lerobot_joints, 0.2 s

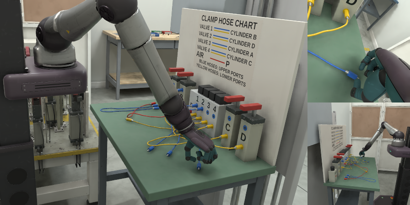R joints 76 70 35 100 33 -26 -66, 436 -370 882, 0 0 -100, 75 -66 0, 11, tips 17 28 107, 18 66 108, 7 43 74, -10 40 66, -21 39 60. Torso joints 846. Base. Camera -162 -1027 1393, 49 81 -33, 86 -50 7
{"j1.pos": 75.7, "j2.pos": 70.5, "j3.pos": 34.5, "j4.pos": 100.3, "j5.pos": 32.9, "j6.pos": -26.0, "j7.pos": -65.7, "grip.pos": 12, "thumb_x.pos": 16.9, "thumb_y.pos": 28.3, "thumb_z.pos": 106.7, "index_x.pos": 17.7, "index_y.pos": 65.7, "index_z.pos": 107.6, "middle_x.pos": 6.6, "middle_y.pos": 43.5, "middle_z.pos": 74.3, "ring_x.pos": -9.7, "ring_y.pos": 40.1, "ring_z.pos": 66.1, "little_x.pos": -21.4, "little_y.pos": 38.9, "little_z.pos": 59.7, "t1.pos": 845.9, "forward.pos": 0.0, "left.pos": 0.0, "turn_left.pos": 0.0}

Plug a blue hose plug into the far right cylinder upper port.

{"j1.pos": 75.3, "j2.pos": 73.8, "j3.pos": 35.0, "j4.pos": 98.7, "j5.pos": 31.5, "j6.pos": -27.9, "j7.pos": -66.1, "grip.pos": 12, "thumb_x.pos": 16.1, "thumb_y.pos": 28.5, "thumb_z.pos": 105.9, "index_x.pos": 17.7, "index_y.pos": 66.4, "index_z.pos": 108.0, "middle_x.pos": 6.6, "middle_y.pos": 43.5, "middle_z.pos": 74.4, "ring_x.pos": -9.8, "ring_y.pos": 40.2, "ring_z.pos": 65.8, "little_x.pos": -21.6, "little_y.pos": 38.9, "little_z.pos": 59.3, "t1.pos": 846.3, "forward.pos": 0.2, "left.pos": 0.1, "turn_left.pos": 0.0}
